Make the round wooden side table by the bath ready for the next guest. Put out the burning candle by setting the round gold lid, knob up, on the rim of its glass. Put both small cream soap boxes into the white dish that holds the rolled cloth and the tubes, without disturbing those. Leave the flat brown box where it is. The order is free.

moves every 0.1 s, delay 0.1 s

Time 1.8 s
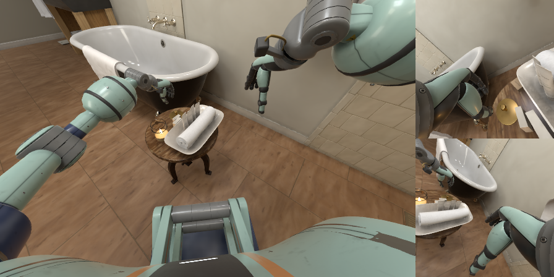C550 R534556338500600501488499599096t515488623i521606624m504606625r487607622e617526297 L451605405502598520463519409031t515476624i521431625m504430625r488429622e408567295

L504536507
L501527500
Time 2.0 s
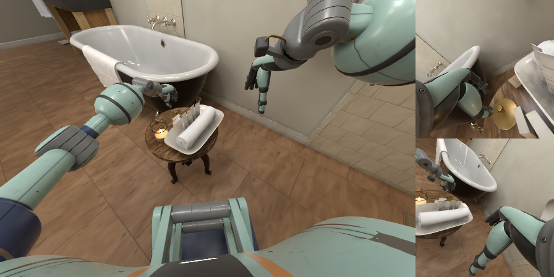C550 R534556338500600501488499599096t515488623i521606624m504606625r487607622e617526297 L452615408502598521461520410032t515477624i521430625m504429625r488429622e414569297

L500514498
L500505497501500501500
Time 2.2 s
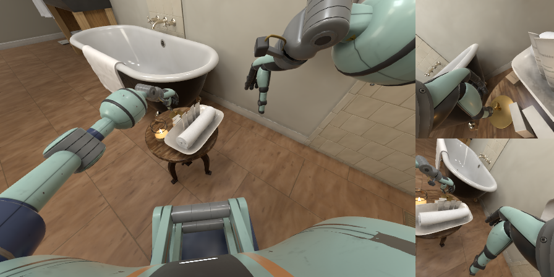C550 R534556338500600501488499599096t515488623i521606624m504606625r487607622e617526297 L453620408502598521461520410033t515477624i521429625m504429625r488429622e417571297

L501499497
hold
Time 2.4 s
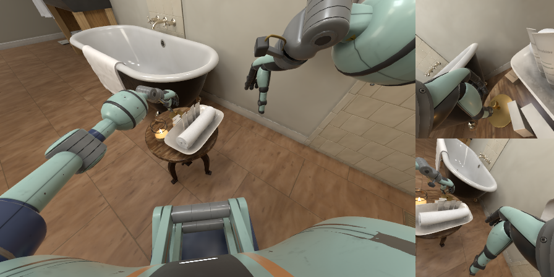C550 R534556338500600501488499599096t515488623i521606624m504606625r487607622e617526297 L453620409502598522461520410033t515477624i521429625m504429625r488429622e418571297

hold
hold
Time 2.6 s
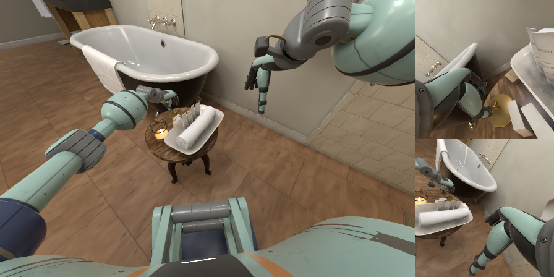C550 R534556338500600501488499599096t515488623i521606624m504606625r487607622e617526297 L453620409501598522461521410033t515477624i521429625m504429625r488429622e418571297

R500499498
L501496496
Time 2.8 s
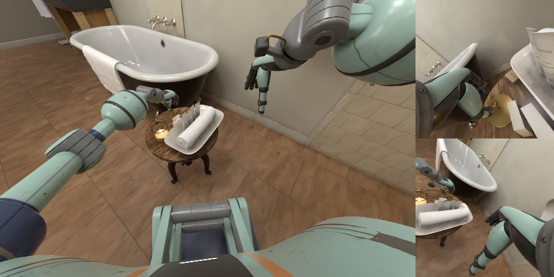C550 R534556338500600501488499599096t515488623i521606624m504606625r487607622e617526297 L453620409501598522461521410033t515477624i521429625m504429625r488429622e418571297

R500498498
hold
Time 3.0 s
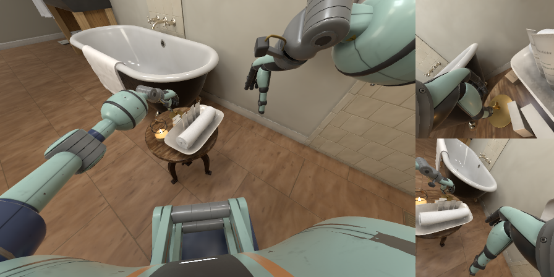C550 R534556338500600500488499599096t515488623i521606624m504606625r487607622e617526297 L453620408502598522461521410033t515477624i521429625m504429625r488429622e417571297

hold
L501500497
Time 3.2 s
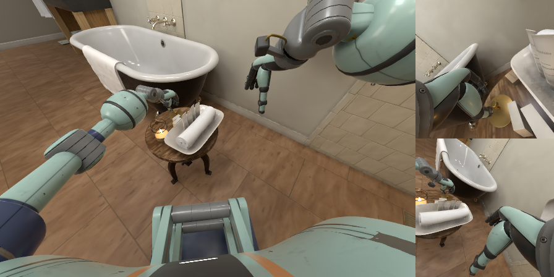C550 R534556338500600501488499599096t515488623i521606624m504606625r487607622e617526297 L453620408502598522461521410033t515477624i521429625m504429625r488429622e417571297

L501505498
L501510498
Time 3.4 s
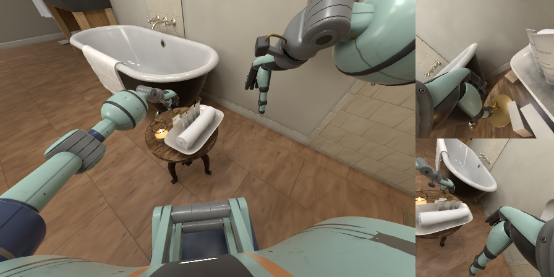C550 R534556338500600501488499599096t515488623i521606624m504606625r487607622e617526297 L453621408501598522461521410033t515477624i521429625m504429625r488429622e417572297

L501514497500500499500
L501516497t500499500i500501500m500501500r500502500
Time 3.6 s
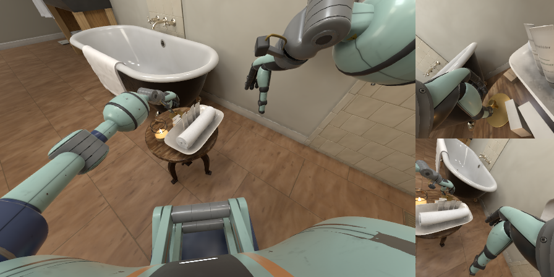C550 R534556338500600501488499599096t515488623i521606624m504606625r487607622e617526297 L453624409502598522461521410033t515477624i521429625m504429625r488429622e419572297

L501515497t500496500i500504500m500505500r500505500
L502512496r500505500
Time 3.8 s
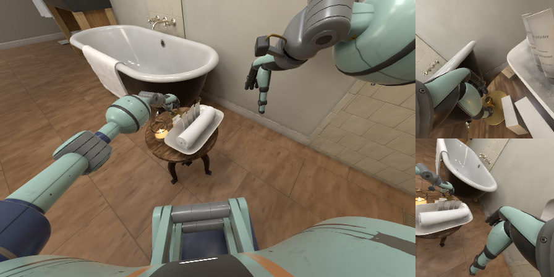C550 R534556338500600501488499599096t515488623i521606624m504606625r487607622e617526297 L453627409503598521461521410032t515477624i521430625m504430625r488430622e421573297

L501506496t500496500i500504500m500505500r500505500
L501500496t500497500i500504500m500505500r500505500
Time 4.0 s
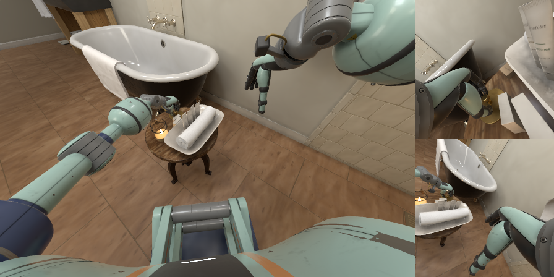C550 R534556338500600501488499599096t515488623i521606624m504606625r487607622e617526297 L453630409503598521461521410025t515474624i521433625m504434625r488434622e422574297

Lt500497500i500504500m500505500r500505500
Lt500497500i500504500m500505500r500505500
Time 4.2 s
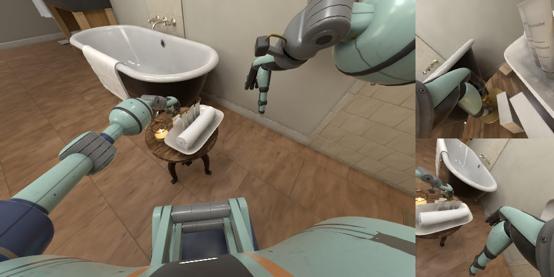C550 R534556338500600501488499599096t515488623i521606624m504606625r487607622e617526297 L453631409502598522461521410021t515472624i521435625m504437625r488437622e423574297

Lt500496500i500504500m500505500r500505500
Li500505500m500505500r500505500
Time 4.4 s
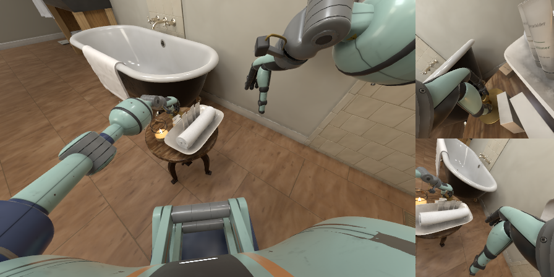C550 R534556338500600501488499599096t515488623i521606624m504606625r487607622e617526297 L453631409502598522461521410017t515470624i521437625m504440625r488440622e423574297

Lt500496500i500505500m500505500r500505500
Lt499496500i500501500m500505500r500505500
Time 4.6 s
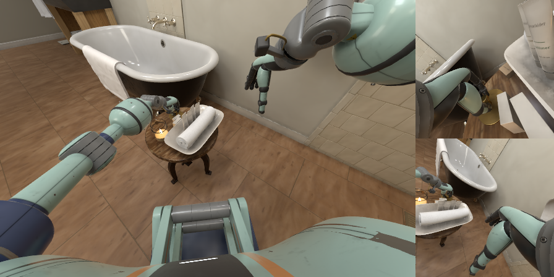C550 R534556338500600501488499599096t515488623i521606624m504606625r487607622e617526297 L453631409502598522461521410012t516468624i521440626m504443625r488443622e423574297

Lt500501500i500499500m500505500r500505500
Lt500499500i500502500m500501500
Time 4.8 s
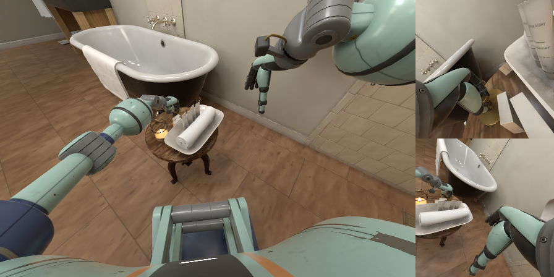C550 R534556338500600501488499599096t515488623i521606624m504606625r487607622e617526297 L453631409502598522461521410010t515468625i521440626m504445626r488446622e423574297

Lt500495499i500505499m500501499
Lm500500499
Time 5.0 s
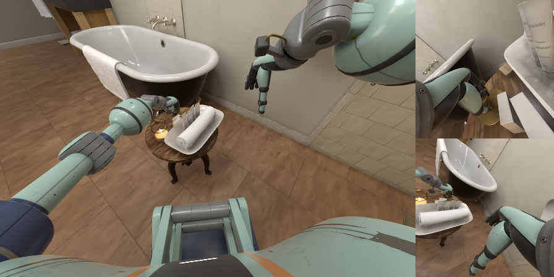C550 R534556338500600500488499599096t515488623i521606624m504606625r487607622e617526297 L453631409502598522461521410010t515468625i521440626m504446626r488448622e423574297

L500495496t500494499i500504499m500502499r500501500
L500487497
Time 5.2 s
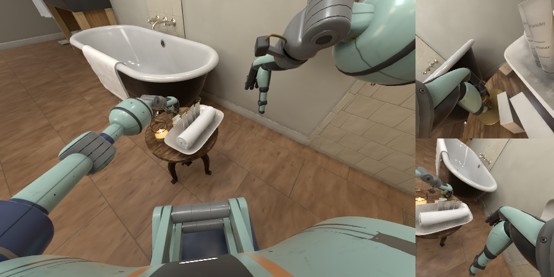C550 R534556338500600500488499599096t515488623i521606624m504606625r487607622e617526297 L453631409502598521461521410008t515467624i521441626m504446625r488449622e423574297

L499477498
L498463499i499505499
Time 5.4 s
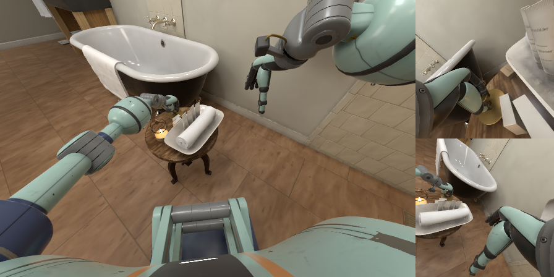C550 R534556338500600500488499599096t515488623i521606624m504606625r487607622e617526297 L453628409502598522461521410008t515467625i521441626m504446625r488449622e422574297

L497453497
L495454487t501494498e480487499
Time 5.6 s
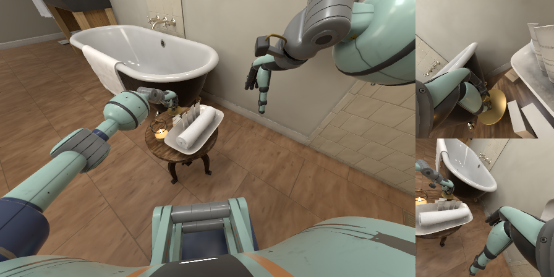C550 R534556338500600500488500599096t515488623i521606624m504606625r487607622e617526297 L452619410502598522461521410008t515467625i521441626m504446625r488450622e420572297

L493461474i500505498
L491472463499500501500
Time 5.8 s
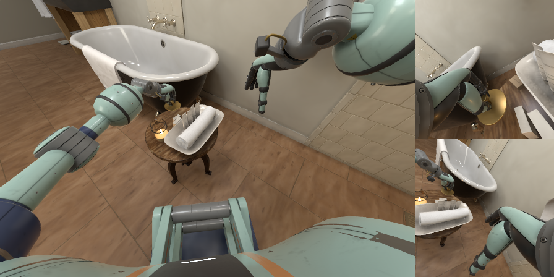C550 R534556338500600500488499599096t515488623i521606624m504606625r487607622e617526297 L451610407502598522461521410007t515466624i521441626m504446625r488450622e414569296

L490481454498500501500
L490487449
